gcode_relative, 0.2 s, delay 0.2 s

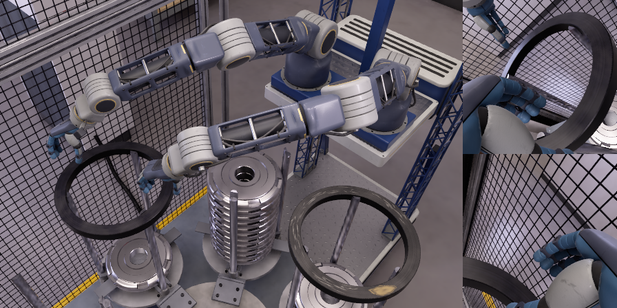R 947 -327 1101, 27 15 -95, 47 -88 0, 53, tips 12 7 105, 17 72 105, 4 72 105, -11 73 102. L 837 -79 1099, 0 0 -100, -41 91 0, 53, tips 13 -6 104, 17 -73 105, 4 -72 105, -11 -72 102. Camera 1182 485 1940, -47 -46 -75, -70 72 0

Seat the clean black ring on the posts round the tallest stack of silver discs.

T1 G91 G1 X-0.3 Y-0.6 Z0.1 A0.0 B0.0 C0.0 S53.1
T2 G91 G1 X-0.5 Y-0.4 Z-0.2 A0.0 B0.0 C0.0 S53.6
